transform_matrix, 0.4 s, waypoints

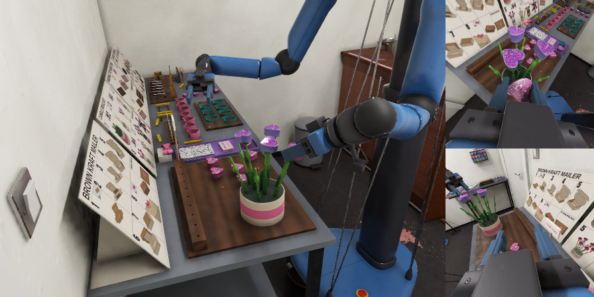R 593 -235 260, 42 86 -29, 90 -44 0, 57. L 497 219 254, 31 -74 -60, -92 -39 -1, 42. Base. Camera 899 829 660, -30 -83 -48, -93 37 -6
right matrix: 0.131 0.897 0.422 0.593 0.260 -0.441 0.859 -0.235 0.957 -0.003 -0.291 0.260; gripper: 0.057
left matrix: 0.229 -0.922 0.314 0.497 -0.555 -0.388 -0.736 0.219 0.800 -0.006 -0.601 0.254; gripper: 0.042
base: 0.000 0.000 0.000

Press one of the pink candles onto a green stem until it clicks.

left matrix: 0.229 -0.922 0.313 0.499 -0.555 -0.388 -0.736 0.218 0.799 -0.006 -0.601 0.248; gripper: 0.032
